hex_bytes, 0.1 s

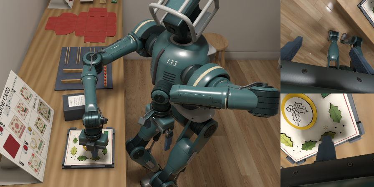R -151 1039 806, 0 100 -1, 98 0 -21, 0. L 94 824 731, 0 100 0, -54 0 84, 110. Base. Camera 1084, 3 65 76, 100 -4 0

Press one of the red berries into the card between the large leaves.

8028017DC800800800FF4800800800800800800000800800800
